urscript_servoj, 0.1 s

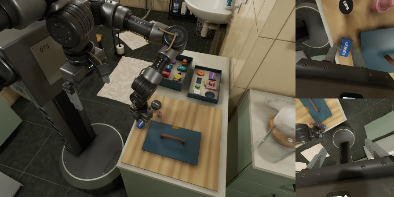R joints 131 19 -85 121 -84 43 -165, 371 -109 460, 0 0 -100, 0 -100 0, 110. L joints 82 12 -116 111 -66 -17 88, 395 103 32, 0 0 -100, 99 -15 0, 41. Torso joints 772. Camera 692 -347 868, -32 56 -77, 86 51 0
servoj([2.2890, 0.3366, -1.4833, 2.1082, -1.4689, 0.7454, -2.8724]) # right
rq_move(0) # right
servoj([1.4349, 0.2099, -2.0302, 1.9352, -1.1510, -0.2935, 1.5430]) # left
rq_move(160) # left
set_torso([0.772])

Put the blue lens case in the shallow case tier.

servoj([1.4284, 0.2141, -2.0335, 1.9275, -1.1456, -0.2975, 1.5314]) # left
rq_move(253) # left
